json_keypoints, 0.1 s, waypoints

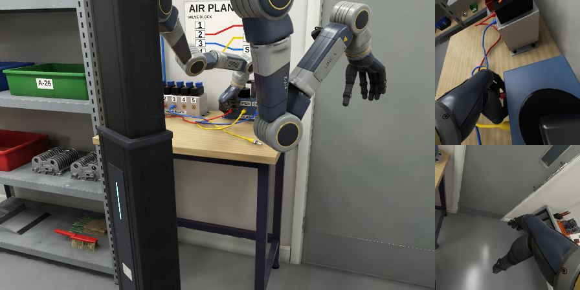R 415 -268 1071, 0 0 -100, 100 0 0, 96, tips 15 -12 123, 21 106 124, 4 106 125, -13 107 122, -28 104 102. L 580 396 878, 27 -6 -96, 70 -68 24, 1, tips 14 -35 105, 18 -59 108, 7 -45 63, -10 -43 56, -22 -42 51. Base. Camera -486 -710 1276, 62 70 -34, 75 -67 -1
{"right": {"points": [415.5, -267.6, 1191.3, 357.5, -267.7, 1071.4, 473.5, -267.7, 1071.3], "thumb": [15.0, -12.0, 123.1], "index": [21.1, 105.6, 124.2], "middle": [4.0, 106.2, 125.3], "ring": [-12.5, 106.7, 121.6], "little": [-28.1, 104.4, 102.2]}, "left": {"points": [547.4, 402.4, 992.9, 587.3, 388.5, 880.1, 572.3, 403.0, 875.0], "thumb": [14.3, -35.3, 104.9], "index": [18.2, -58.8, 108.0], "middle": [6.8, -44.9, 62.6], "ring": [-10.1, -42.8, 55.7], "little": [-22.2, -41.8, 50.6]}, "base": [0.0, 0.0, 0.000]}

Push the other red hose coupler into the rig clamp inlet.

{"right": {"points": [417.2, -266.7, 1190.9, 359.0, -266.8, 1071.0, 475.0, -266.8, 1070.8]}, "left": {"points": [556.2, 405.8, 995.0, 596.4, 392.2, 882.3, 582.5, 405.7, 877.5], "thumb": [21.0, -56.4, 91.7], "index": [23.4, -36.2, 92.9], "middle": [6.7, -44.0, 63.9], "ring": [-10.3, -43.2, 56.2], "little": [-21.0, -41.7, 51.0]}, "base": [0.1, 0.0, 0.000]}
